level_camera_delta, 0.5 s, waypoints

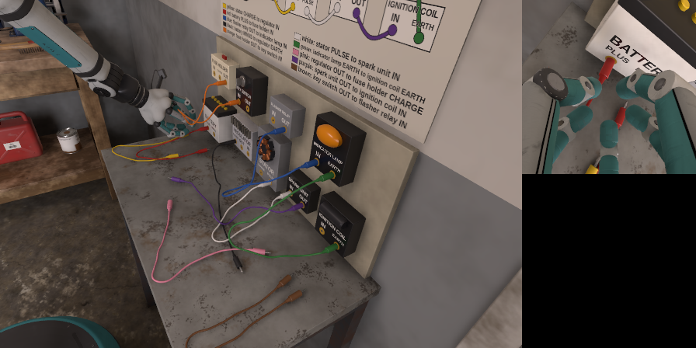R -201 470 883, 66 65 39, 31 23 -92, 33, tips 0 -25 147, 23 -7 146, 14 19 146, -15 20 146, -23 -7 147. Base. Camera 553, 3 59 80, 100 -5 0

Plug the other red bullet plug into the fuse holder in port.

R529527458493501512501i501500500m500500500r499501500l500500500 B500500500
